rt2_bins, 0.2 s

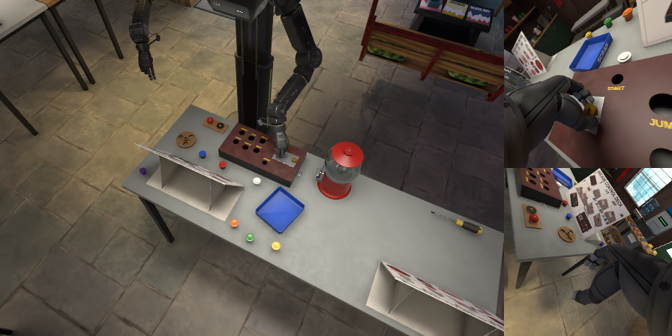R 396 -298 1013, 0 0 -100, 76 65 0, 50, tips 13 8 104, 20 71 106, 5 71 105, -8 34 56, -18 33 50. L 441 419 877, 1 0 -100, -72 -69 -1, 26, tips 13 -20 105, 20 -58 105, 5 -59 106, -8 -33 53, -18 -32 48. Base. Camera 1252 720 2090, -47 -25 -84, -48 88 0

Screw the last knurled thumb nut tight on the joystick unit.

0 128 128 128 128 128 128 96 128 128 128 128 128 128 128 128 128 128 128 128 128 128 128 128 128 128 130 129 109 214 128 121 126 127 130 127 128 130 127 129 127 125 128 127 127 128 128 128
